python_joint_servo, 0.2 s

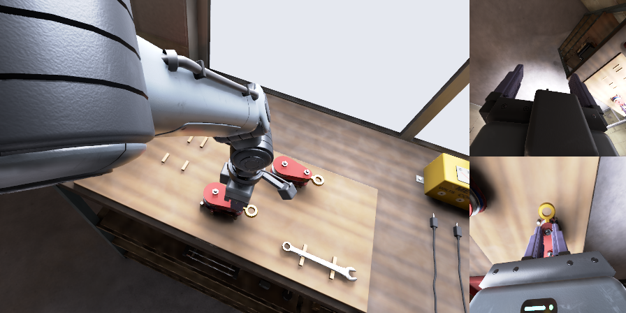R joints 16 121 -68 99 -38 22 18, 179 -704 79, 0 -1 -100, -93 36 -1, 20. L joints 129 -3 -115 66 -84 46 153, 527 -7 349, 0 0 -100, 0 -100 0, 94. Torso joints 547. Camera -86 -631 632, 57 -10 -82, -5 -99 9
right.servo_j([0.281, 2.107, -1.183, 1.736, -0.657, 0.380, 0.321])
right.gripper.move(0.020)
left.servo_j([2.253, -0.059, -2.010, 1.153, -1.460, 0.807, 2.671])
left.gripper.move(0.094)
torso.move(0.547)

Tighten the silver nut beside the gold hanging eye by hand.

right.servo_j([0.183, 2.132, -1.163, 1.743, -0.564, 0.405, -0.119])
